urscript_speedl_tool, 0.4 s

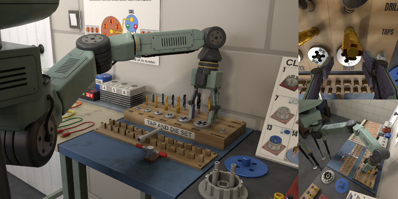R 170 346 929, -9 98 -15, 79 -2 -61, 60. Base. Camera 416, 0 30 95, 100 -1 0

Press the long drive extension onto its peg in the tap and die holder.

speedl(in_tool([-0.120, -0.090, -0.027, 0.01, -0.14, 0.00]), a=5)
rq_move(213)
set_base([0.000, 0.000, 0.000])
